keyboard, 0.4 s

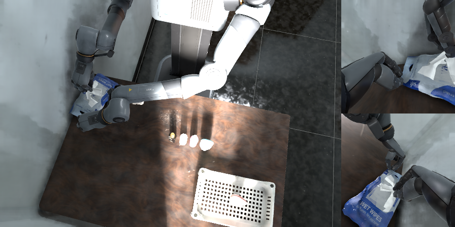R -342 949 453, -8 100 -5, -36 -7 -93, 0, tips 15 38 124, 24 51 125, 6 50 126, -13 48 121. L -346 996 319, -30 94 13, 92 25 31, 4, tips 19 -36 122, 24 -56 124, 6 -57 124, -13 -40 64. Camera 1019, 0 94 34, 100 0 0

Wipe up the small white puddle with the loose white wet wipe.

L> d1 r4 s1 thumb -1 4 1 index 0 -2 0 middle 0 -2 0 ring 0 -1 -3
